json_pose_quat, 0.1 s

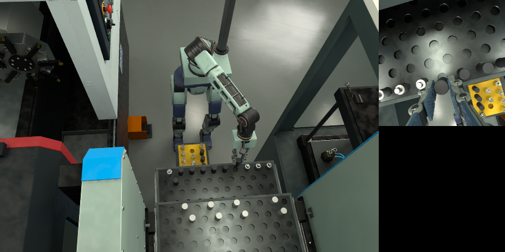R 648 72 377, 25 -2 -97, -5 -100 1, 24. Base. Camera 1144 -276 1723, -46 10 -88, 13 99 4
{"arm": {"position": [0.648, 0.072, 0.377], "rotation": [0.006, 0.992, -0.024, 0.124], "gripper": 0.024}, "base": [0.000, 0.000, 0.000]}

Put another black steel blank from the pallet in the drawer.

{"arm": {"position": [0.654, 0.073, 0.354], "rotation": [0.005, 0.991, -0.024, 0.130], "gripper": 0.014}}
